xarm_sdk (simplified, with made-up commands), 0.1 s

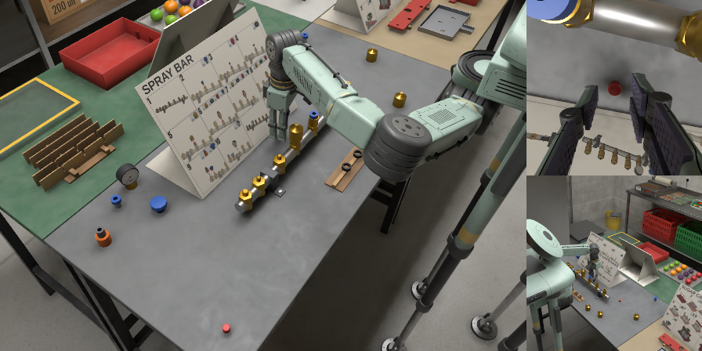R 625 188 41, 0 0 -100, -19 98 0, 33. Base. Camera 177 935 830, 37 -55 -75, -83 -56 0
arm.set_servo_cartesian([625.4, 188.4, 41.2, -179.8, 0.2, -169.0])
arm.set_gripper_position(235)
base.move(0.0, 0.0, 0.0)

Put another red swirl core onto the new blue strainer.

arm.set_servo_cartesian([624.8, 189.2, 37.2, -179.8, 0.2, -169.0])
arm.set_gripper_position(186)
